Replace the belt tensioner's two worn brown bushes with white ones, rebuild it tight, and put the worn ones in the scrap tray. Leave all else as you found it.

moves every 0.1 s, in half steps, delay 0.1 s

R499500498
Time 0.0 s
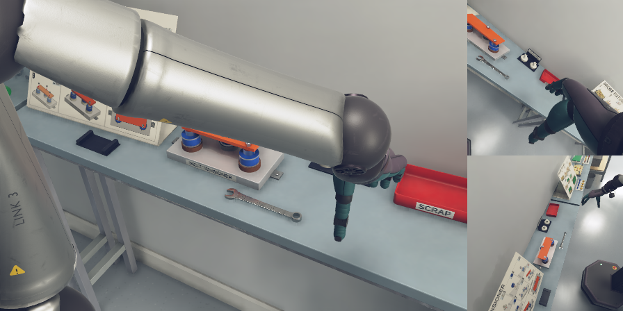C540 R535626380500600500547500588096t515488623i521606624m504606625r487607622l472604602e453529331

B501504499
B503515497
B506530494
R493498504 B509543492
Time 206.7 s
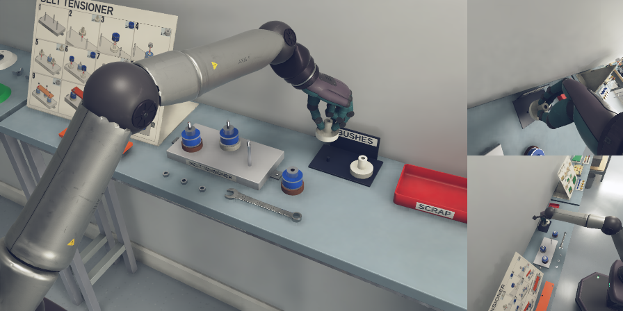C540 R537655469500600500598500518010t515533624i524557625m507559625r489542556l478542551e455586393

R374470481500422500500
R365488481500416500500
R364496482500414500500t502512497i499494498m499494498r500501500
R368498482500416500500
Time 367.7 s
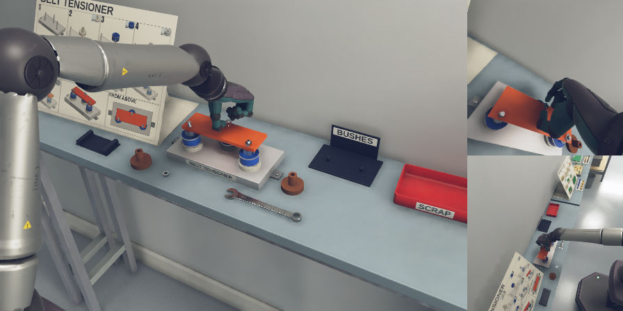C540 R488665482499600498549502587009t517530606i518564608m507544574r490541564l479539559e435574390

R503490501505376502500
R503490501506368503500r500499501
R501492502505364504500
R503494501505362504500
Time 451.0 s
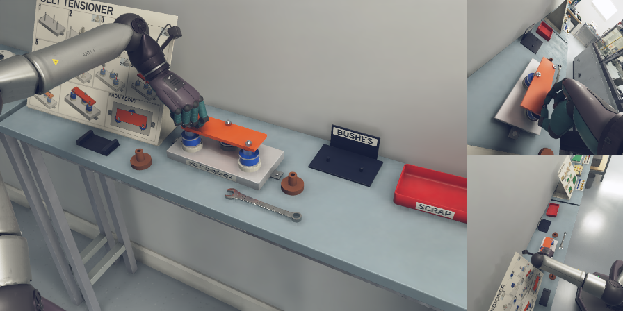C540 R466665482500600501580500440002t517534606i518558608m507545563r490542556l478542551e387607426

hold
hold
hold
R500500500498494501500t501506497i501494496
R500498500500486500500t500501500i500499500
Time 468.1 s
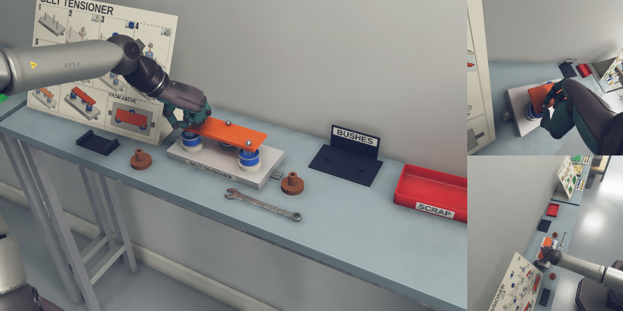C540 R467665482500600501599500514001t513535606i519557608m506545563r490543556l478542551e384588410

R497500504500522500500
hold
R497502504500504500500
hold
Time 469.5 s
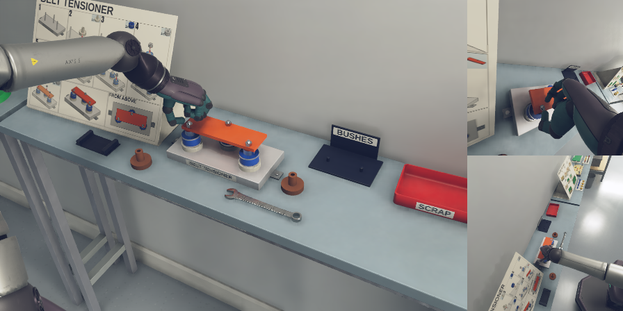C540 R467663482500600500596500529010t514529606i518564608m506544568r490542558l478541553e386584407

Rr500498504l500499504
Rt501500500l501500504
Rm500500501
R501502497500498500500r500501501
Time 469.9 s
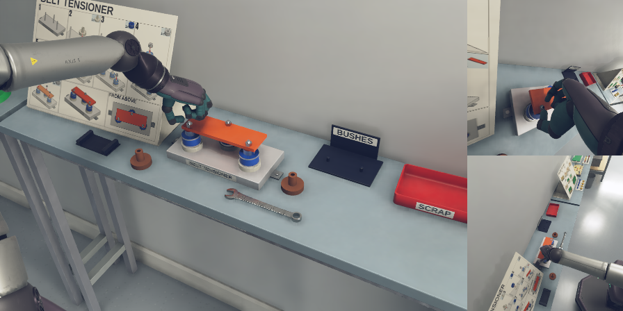C540 R467662482500600500595500530009t517530606i518564608m506544573r490539564l478539558e386584406

R499508498500494500500r500501501
R500514500r500501501
R500520500
R501520497500498500500r500500501
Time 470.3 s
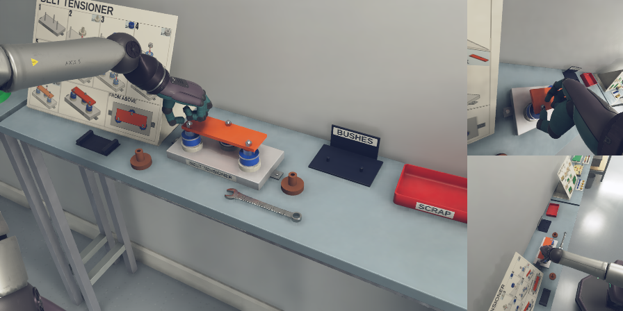C540 R466664483500600500595500532009t517530606i518564608m506543574r490540565l479540559e387584407

R501516497
hold
R501504497
Ri499500500
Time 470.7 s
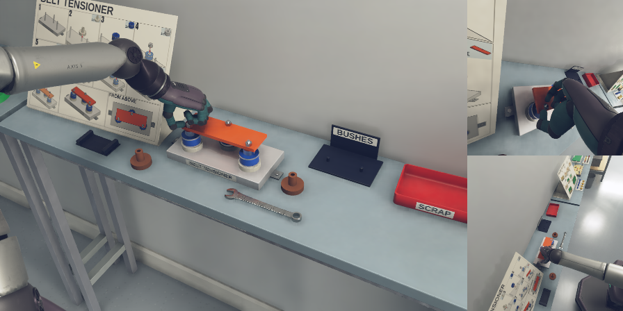C540 R466666483500600500595500533009t517530606i518564608m506543574r490540566l479540559e387585407

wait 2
Rt500505500i500496500
R500502496500502500500e494508506
Ri500496501e492508506
R501502497500504500500t500498500i500496501
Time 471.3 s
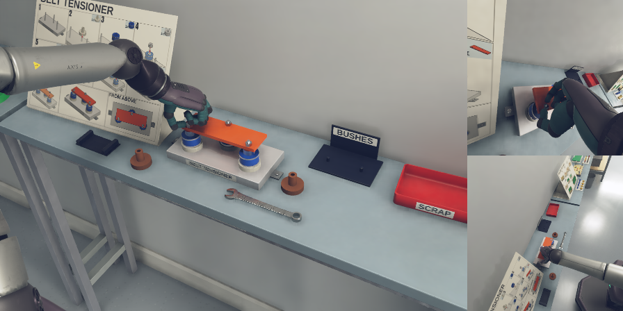C540 R466666483500600500595500532004t517533606i518561607m506543574r490540566l479540559e386585408

R501502497t500497500i500496501
R501502497500506500500i501495500
R498502496500516500500t500503498i500497498
R498502496498528501500t501513494i502490494m500500498r500501498l500500498
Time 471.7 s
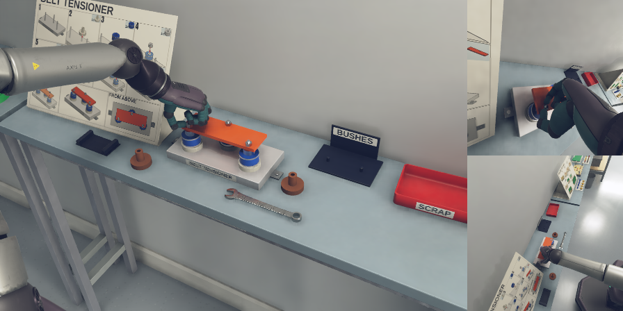C540 R467666483501600500595499530005t517531607i519557608m506543574r490540566l479540559e385586409

R496502497498542501500t502520489i503484489m500500497r500500497
R498502496501554502500t503521488i504481487m500500497r500500497l501500497
R498502496500564500500t503522487i504480486m500500497r500500497
R498502496500568500500t504522487i504479486m500500497r500500497l501500498
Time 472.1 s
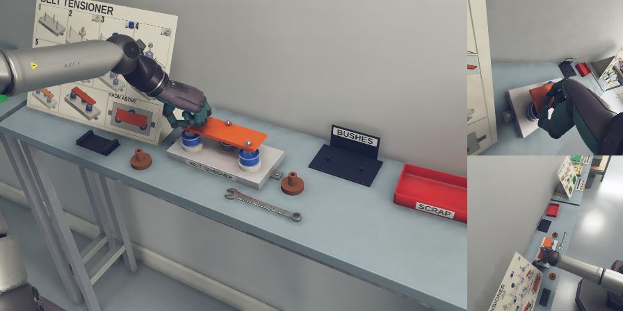C540 R467666483500600500600500507002t516534606i519557607m506544571r490540563l479540557e382593414

R498502496500570500500m500500497r500500497l500500498
R498502496500570500500m500500497r500500497l500500498
R497502495500564500500
R497504495498556501500t508522485i504479485m500500497r500501497l500501498
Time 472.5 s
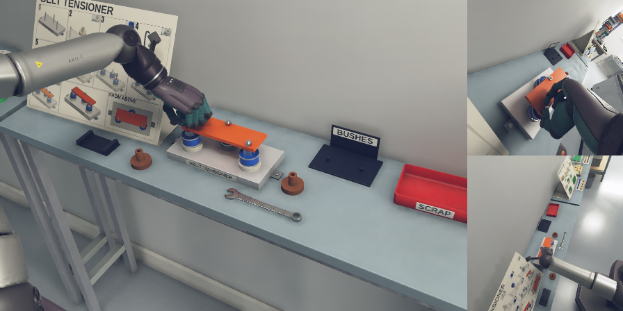C540 R467666483500600500597500475002t513534607i519558608m506544567r490540560l479540555e382600420

R496504493498544501500
R496504493498534501500
R496504493501522502500t510522485m500501498r499501499l500501498
hold
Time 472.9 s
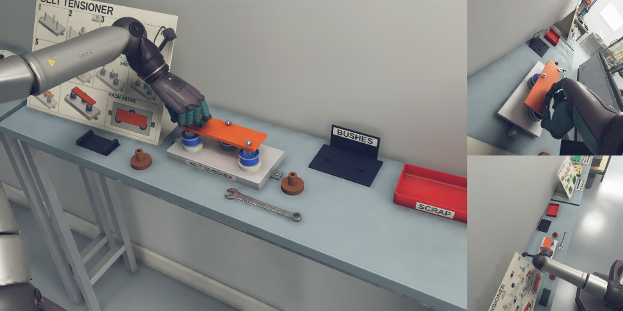C540 R467666483501600500587499451001t512534606i520557608m506544565r491541557l479541553e385606425

hold
Rt510522485r500501499
hold
R496504493498502501500
hold
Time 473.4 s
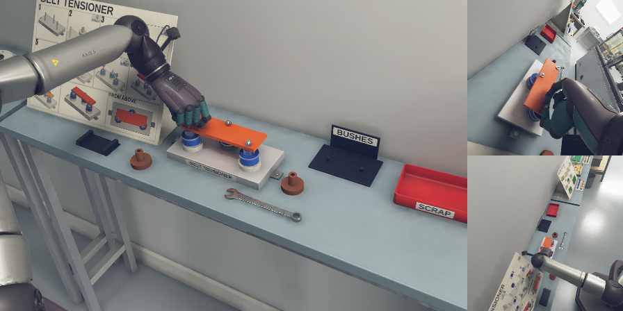C540 R467666483500600500585500447002t514534607i520557608m506545563r490542556l478542551e386607426

hold
hold
R495500491t505512493i501489493
R495496491t499500500i500499500
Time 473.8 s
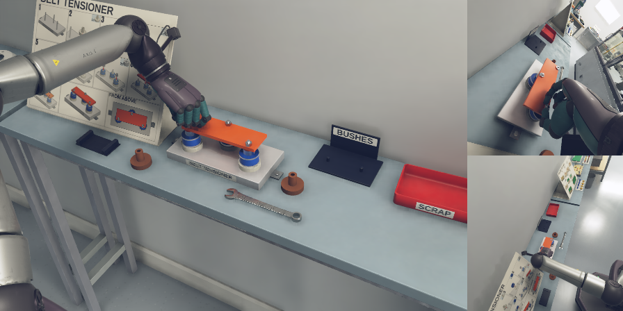C540 R467666483500600500584500446002t514534607i519557608m506545563r490542556l478542551e387607426

R494488489t500498500i500502500
R494480489t498495501i501505500
R496476493t500494500i500506500m500499503r500499502l500499501
R501480497t502497500i499505500m500500506r500497503l501497503
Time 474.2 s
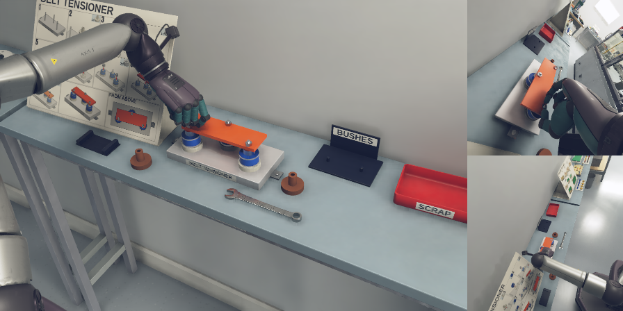C540 R466664482500600500584500446008t515530607i519562608m506544564r490542556l478541551e386606425

R502486499t502500499m500500506r500499506l500498505
Rm500500506r500499504
Rt501501500i499500500m500499505r500500503l500500502
Rt501500500m500499504r500500502l501500502
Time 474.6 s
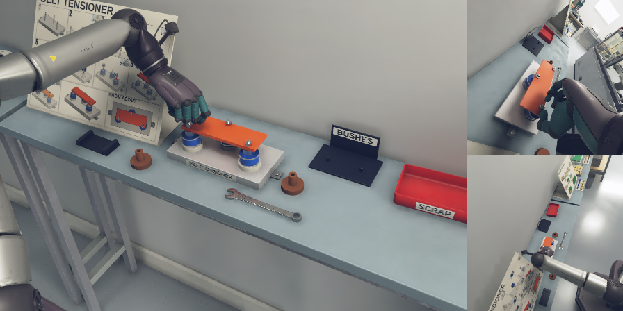C540 R466662482500600499584500446010t517530606i518565608m506544572r490540562l478539556e387605425

Rr500500502
Rr500500502
R501494497r500500502l500500502
R501488497r500500502
R490470494502492499500l500500502
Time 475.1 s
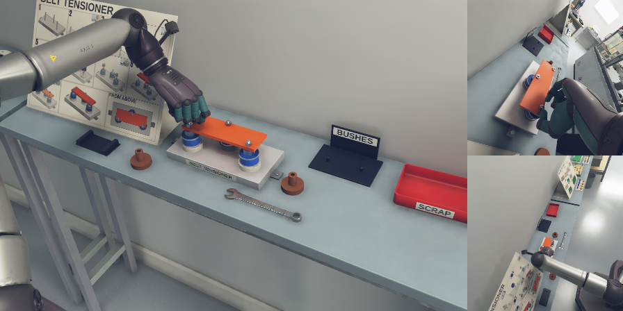C540 R466662482500600499584500446009t517530606i517565608m506543574r490540565l479539559e387605425

R472450490502478499500
R441444484500454500500e438444435
R408460477500426500500e413426397
R386480473500408500500e409416372
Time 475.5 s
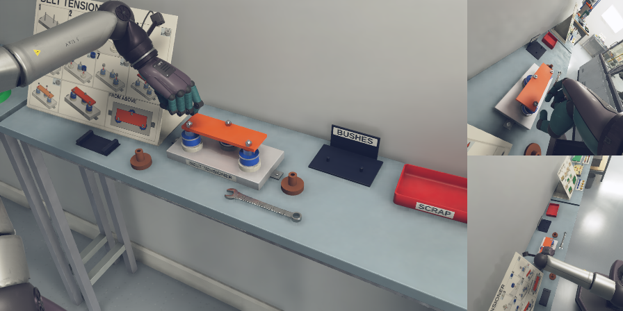C540 R459654481500600500593500464009t517530606i517565608m506543574r490540566l479539560e379597416

R380494471500404500500
R395498472500414500500
R415500477500430500500
R440500482500452500500
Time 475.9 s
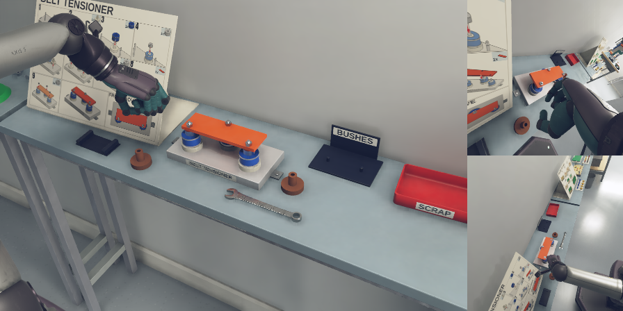C540 R443654477500600500600500508009t517530606i517565608m506543574r490540566l479539560e370587400

R465500489500472500500
hold
hold
hold
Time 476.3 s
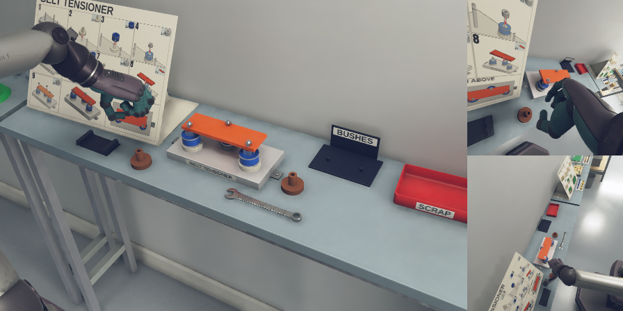C540 R437654476500600500597500524009t517530606i517565608m506543574r490540566l479539560e369581390

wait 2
Rt501497504i500504506m500500505
Rt501486514i500517515m499506523
Rt500472517i502531516m498529544
Rt499466512i503531509m498552543
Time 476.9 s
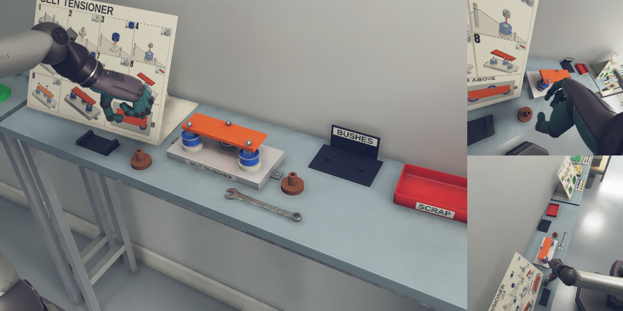C540 R437654476500600500597500525025t518521616i517577620m507545590r490540566l479539560e369581390

Rt498474503i506522501m499549526
Rt498487499m503536507
Rt498494498i503504499m502517500
hold
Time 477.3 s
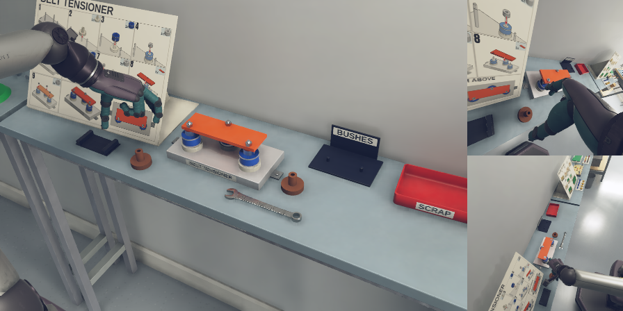C540 R437654476500600500597500525096t516490623i523605624m506603626r490540566l479539560e369581390

hold
R501528497t500516501i500488501m500488500
R501558497t500518501
R501580497t500516501i500488500m500488500
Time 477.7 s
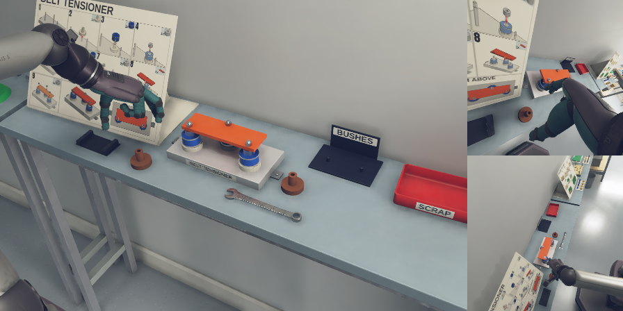C540 R437656476500600500597500525087t515497624i523598626m506599625r490540566l479539560e369581390

R501578497t500514500i501489500m500488500
R501556497t500515500i500488500m500488500
Rt500515500i500488500m500488500
Ri500489500m500488500
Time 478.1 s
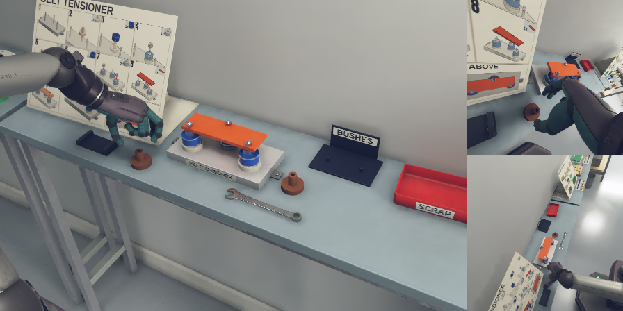C540 R437667476500600500597500525052t515516624i524583626m506583625r490540566l479539560e367585394

Rt500501500i500489500m500489500
Rt500501500i500495500m500495500
Rt500498500i500499500m501500500
Rt500509498i500496499m500496499r500500499l500500499
Rt500503499i500497499m500498499r500501500l501500500
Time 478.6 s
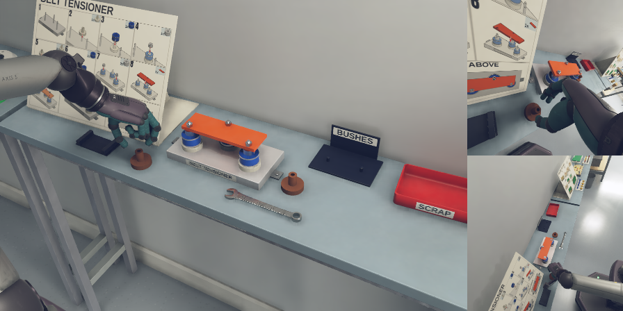C540 R437668476500600500597500525037t515521624i524573626m506573625r490540566l479539560e367586395

Rt501512497i499492498m500493498r500501498l500500498
Rt500501500i500499500m500499500r500500501l501500500
Rt500508499i500496500m500496500r500500498l500500498
Rt499493502i501504501m500503501r500500501l500500501
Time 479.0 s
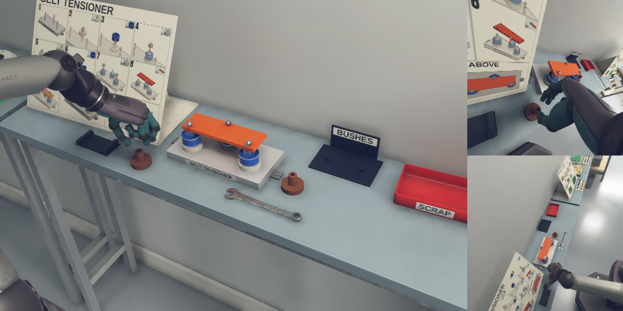C540 R437668476500600500597500525022t516530622i523566624m506568624r490541565l479539558e367586395

Rr500500501
Rm500503501
hold
R501508497
